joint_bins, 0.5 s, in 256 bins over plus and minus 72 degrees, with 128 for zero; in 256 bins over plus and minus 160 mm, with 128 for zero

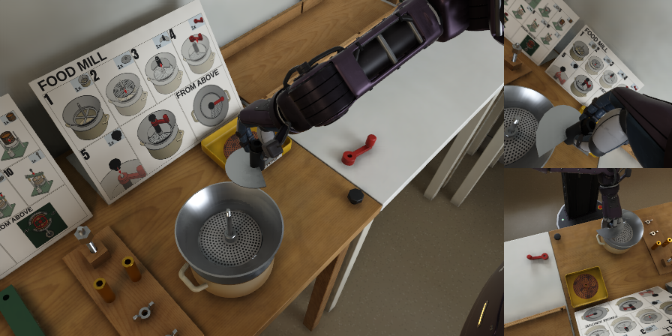R joints 72 47 -99 120 30 -76 91, 472 -126 269, 0 0 -100, 100 -10 0, 18, tips 12 23 104, 20 54 105, 5 54 105, -8 36 47, -18 35 43. Torso joints 916. Base. Camera 189 223 804, 39 -47 -79, -77 -64 0

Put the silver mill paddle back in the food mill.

145 102 106 124 134 124 154 9 128 128 128 128 128 128 128 128 128 128 128 128 128 128 128 128 128 128 128
